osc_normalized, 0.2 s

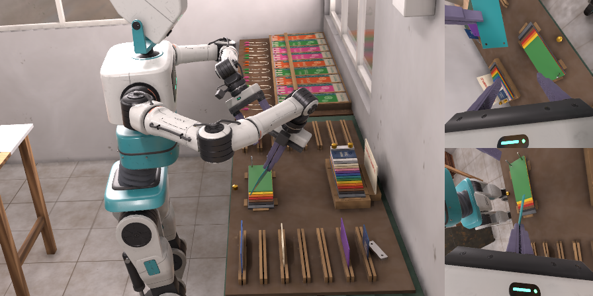R 414 -231 193, -37 27 -89, 79 -41 -45, 2. L 430 -14 189, 44 -38 -81, -67 46 -58, 100. Base. Camera 263 -1727 1039, 1 89 -46, 100 -5 -7

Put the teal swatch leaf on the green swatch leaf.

[0.072, 0.293, 0.014, 0.069, 0.160, -0.135, 1.00, 0.020, -0.025, 0.081, -0.062, -0.146, -0.130, -0.57, 0.000, 0.000, 0.000]
